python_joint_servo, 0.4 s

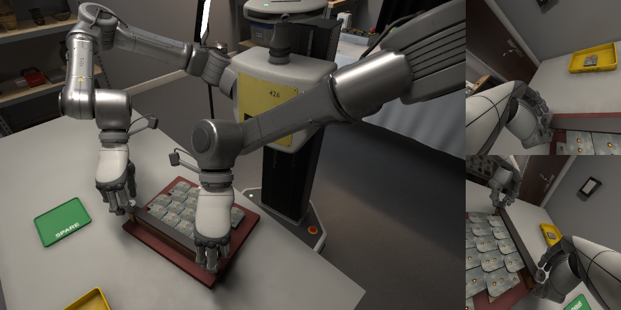R joints 112 61 -105 102 -81 39 -153, 605 -78 89, 0 0 -100, 80 60 0, 33, tips 15 26 134, 25 75 136, 7 75 135, -11 43 71. L joints 127 57 -121 132 78 -73 133, 581 174 88, 0 -1 -100, -80 -60 1, 32, tips 15 -27 134, 25 -75 135, 7 -76 135, -11 -44 71. Torso joints 556. Base. Camera 772 408 589, -58 -50 -64, -63 78 -4
right.servo_j([1.962, 1.065, -1.833, 1.787, -1.421, 0.676, -2.662])
right.gripper.move(0.033)
right.move_thumb(0.015, 0.026, 0.134)
right.move_index(0.025, 0.075, 0.136)
right.move_middle(0.007, 0.075, 0.135)
right.move_ring(-0.011, 0.043, 0.071)
left.servo_j([2.224, 0.996, -2.110, 2.303, 1.354, -1.267, 2.324])
left.gripper.move(0.032)
left.move_thumb(0.015, -0.027, 0.134)
left.move_index(0.025, -0.075, 0.135)
left.move_middle(0.007, -0.076, 0.135)
left.move_ring(-0.011, -0.044, 0.071)
torso.move(0.556)
base.move(0.000, 0.000, 0.000)

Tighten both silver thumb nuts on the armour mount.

right.servo_j([1.954, 1.060, -1.837, 1.790, -1.439, 0.666, -2.648])
right.gripper.move(0.032)
right.move_index(0.025, 0.074, 0.136)
right.move_middle(0.007, 0.074, 0.135)
left.servo_j([2.213, 0.994, -2.114, 2.307, 1.339, -1.266, 2.336])
left.gripper.move(0.029)
left.move_thumb(0.015, -0.030, 0.133)
left.move_index(0.025, -0.073, 0.135)
left.move_middle(0.007, -0.073, 0.135)
